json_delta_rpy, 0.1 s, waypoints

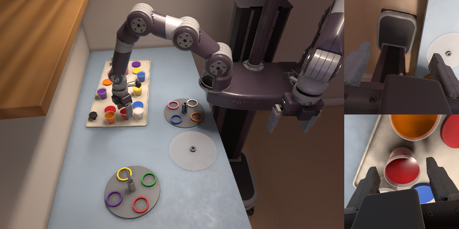R 11 -601 53, 0 0 -100, -74 -67 0, 74. L 349 -7 323, 0 0 -100, 0 -100 0, 94. Base. Camera 814 -359 853, -70 -1 -72, -1 100 0

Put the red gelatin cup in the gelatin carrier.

{"right": {"position": {"x": 0.0, "y": 0.1, "z": -2.0}, "rotation": {"roll": 0.3, "pitch": -0.1, "yaw": 0.7}}, "left": {"position": {"x": 0.3, "y": 0.4, "z": -0.1}}, "base": {"forward": -0.1, "left": 0.1, "turn_left": 0.0}}
